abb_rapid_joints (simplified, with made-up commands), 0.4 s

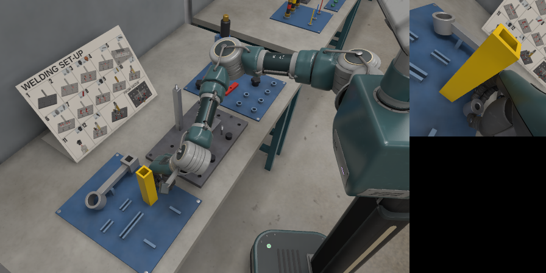R joints 79 27 -104 102 41 -87 113, 549 -44 27, 0 0 -100, 87 -49 0, 20, tips 15 29 124, 24 65 125, 6 64 125, -10 40 63, -21 40 57. Torso joints 686. Base. Camera 399 471 860, 3 -65 -76, -100 -6 1
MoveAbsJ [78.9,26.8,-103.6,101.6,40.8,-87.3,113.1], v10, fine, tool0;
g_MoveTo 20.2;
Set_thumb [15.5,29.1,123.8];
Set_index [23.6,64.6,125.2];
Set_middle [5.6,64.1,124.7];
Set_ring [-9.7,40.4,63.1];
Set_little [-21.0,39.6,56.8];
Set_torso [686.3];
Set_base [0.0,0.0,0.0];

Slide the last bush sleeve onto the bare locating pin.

MoveAbsJ [79.1,26.9,-103.5,101.9,41.0,-87.4,113.0], v10, fine, tool0;
g_MoveTo 5.6;
Set_thumb [17.1,46.9,118.3];
Set_index [22.1,54.3,122.2];
Set_middle [6.0,55.1,121.7];
Set_ring [-9.7,40.4,59.4];
Set_little [-20.9,40.2,53.5];
